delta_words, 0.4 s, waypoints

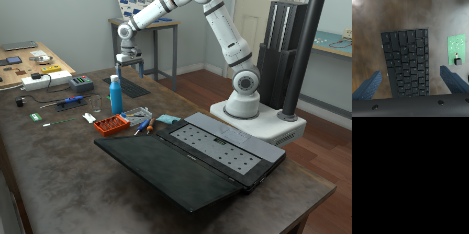R -207 480 1230, 1 100 -1, -75 0 -66, 110. Base. Camera 546, 1 49 87, 100 -2 0

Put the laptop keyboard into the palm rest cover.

R left 31 down 13 away 44 tipaway 1 ccw 3 B500500500
